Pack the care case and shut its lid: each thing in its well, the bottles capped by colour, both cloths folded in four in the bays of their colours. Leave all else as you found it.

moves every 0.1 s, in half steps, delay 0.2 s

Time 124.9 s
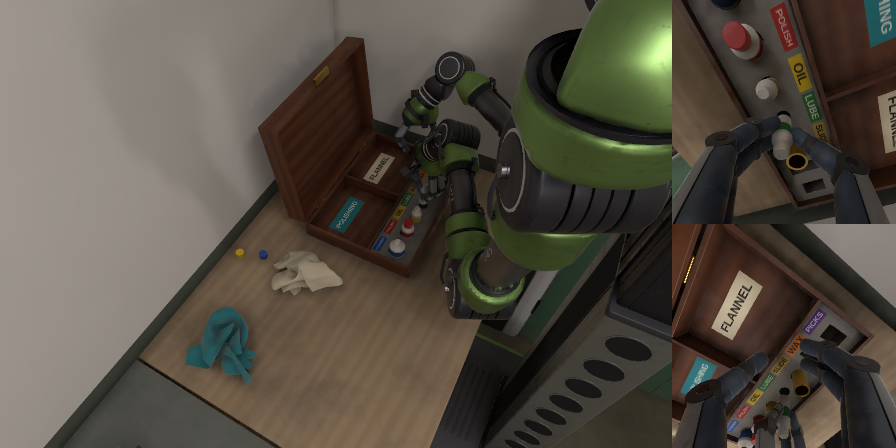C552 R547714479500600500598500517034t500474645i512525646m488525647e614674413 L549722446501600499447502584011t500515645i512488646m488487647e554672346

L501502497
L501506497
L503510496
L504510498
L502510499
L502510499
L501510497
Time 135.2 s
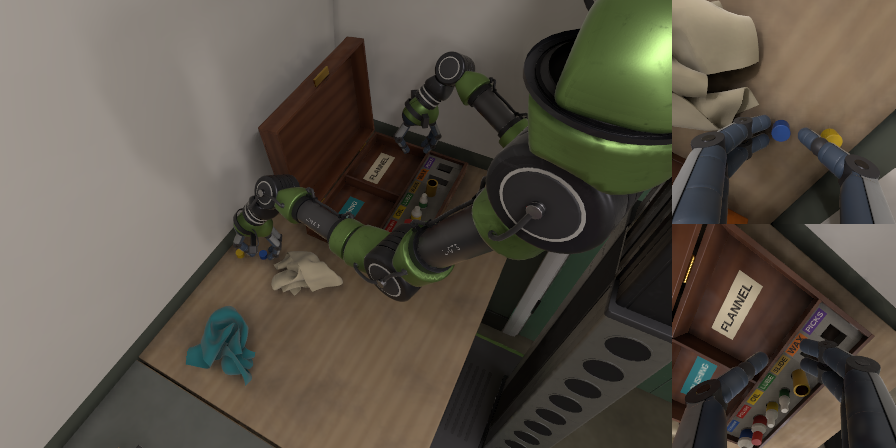C552 R547714479500600500598500517034t500474645i512525646m488525647e614674413 L445739414500600500400500500030t500524645i512477647m488477647e523664355

hold
L502504499
L502506499
L502498499
hold
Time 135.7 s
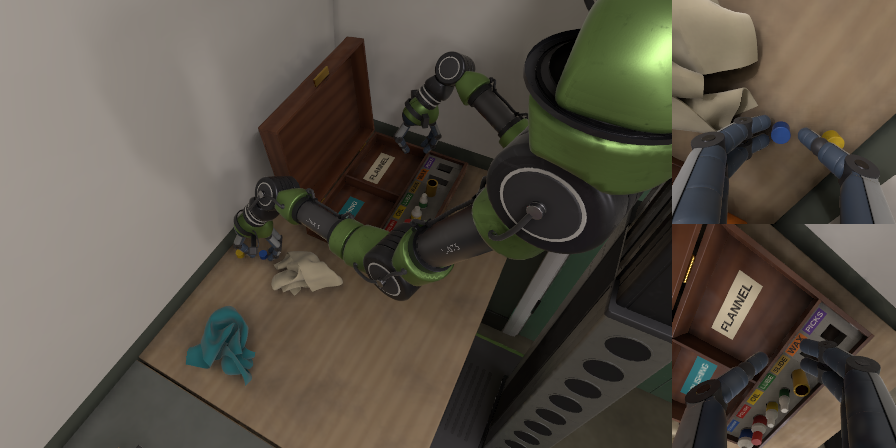C552 R547714479500600500598500517034t500474645i512525646m488525647e614674413 L445740414499600500400499500030t500524645i512477647m488477647e523664355

hold
hold
hold
hold
Lt500497500i500503500m500503500
Lt500495500i500505500m500505500
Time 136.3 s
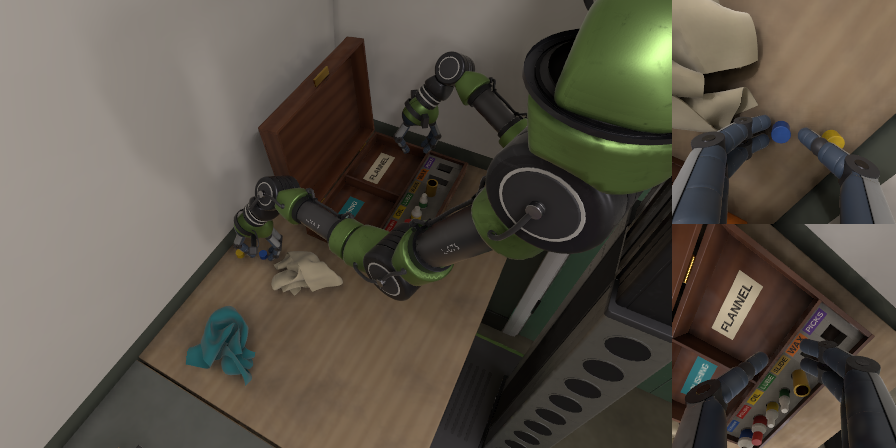C552 R547714479501600500598500517034t500474645i512525646m488525647e614674413 L445740414500600500400500500030t500524645i512477647m488477647e523664355

Li500505500m500505500
Lt500495500i500505500m500505500
Lt500496500i500505500m500505500
Lt500495500i500505500m500505500
Lt500495500i500505500m500505500
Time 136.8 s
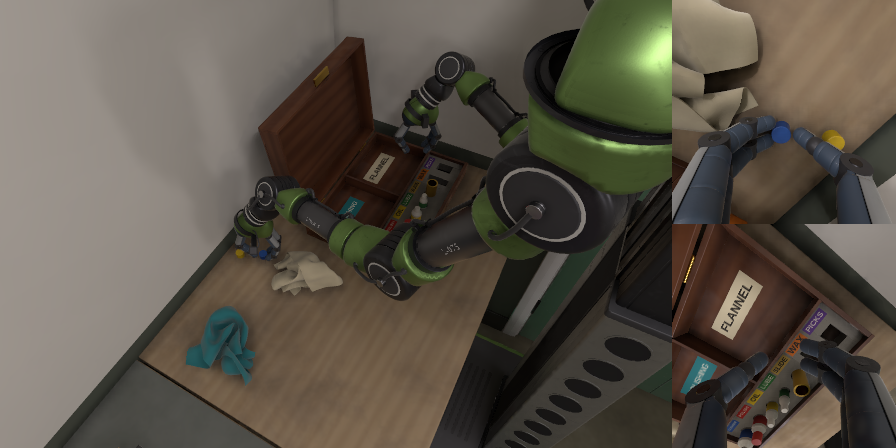C552 R547714479501600500598500517034t500474645i512525646m488525647e614674413 L445740414500600500400500500018t500518645i512483647m488483647e523664355

Lt500501500i500501500m500502500
L501500497t500495498i500504498m500504498
Lt500489495i500509496m500509496
Lt500483493i500512495m500512495
Lt500485493
Lt500486494
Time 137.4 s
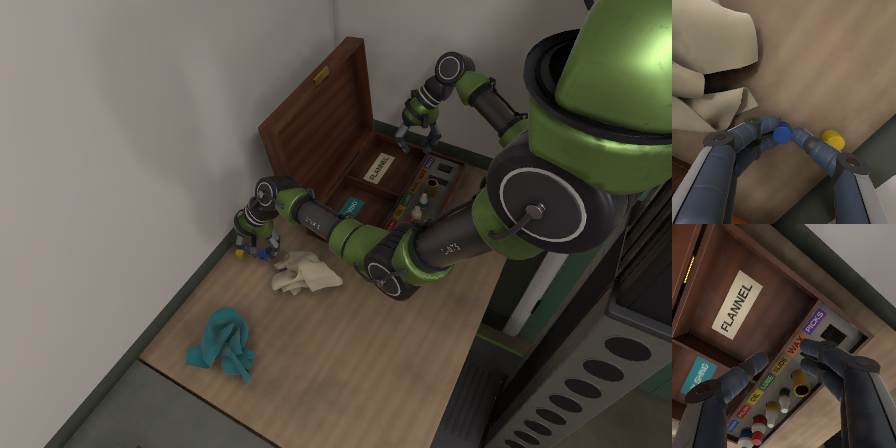C552 R547714479500600500598500517034t500474645i512525646m488525647e614674413 L445740414500600500400500500012t500515645i512486646m488487646e523664355

Li500512495
hold
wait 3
L501476497
L503454496
L504428496
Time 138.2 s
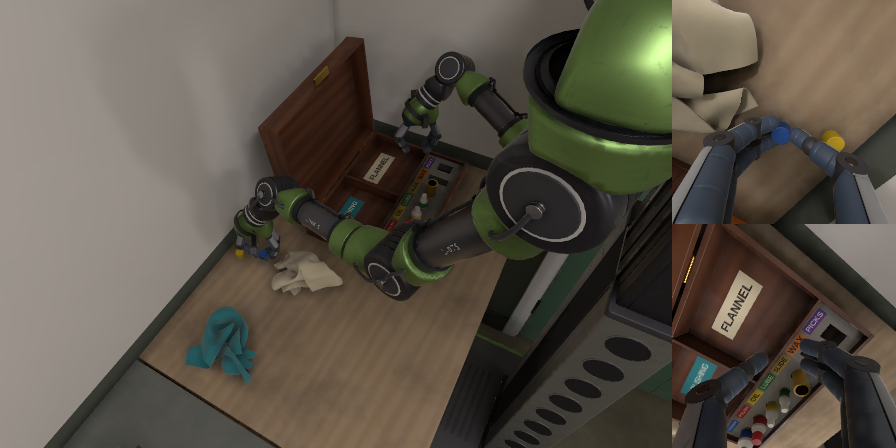C552 R547714479501600500598500517034t500474645i512525646m488525647e614674413 L445740414500600500400500500010t500514644i512487646m488487646e523664355

L509414496
L523416493499502498500
L539428489499504498500
L564446484499508498500
L582460481500510500500
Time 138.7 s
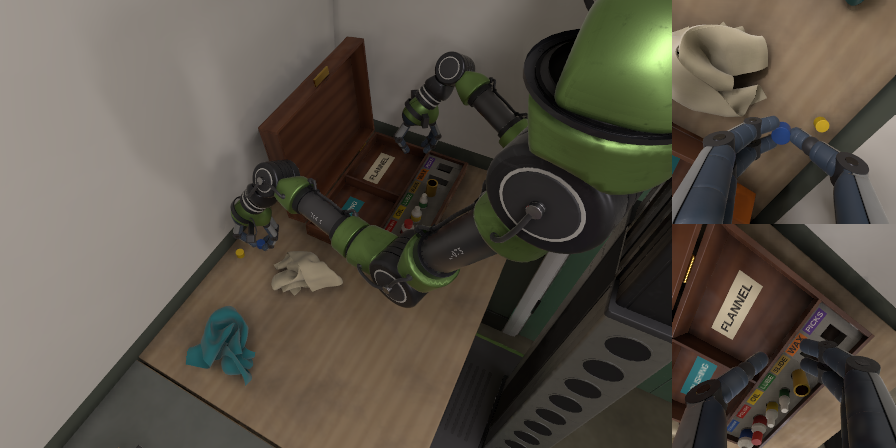C552 R547714479501600500598500517034t500474645i512525646m488525647e614674413 L446726414499600500400499500010t500514644i512487646m488487646e526666352

L595468479500510500500
L598472478501510497500
L598474478501512497500
L598476478499512498500
L598480482499512498500
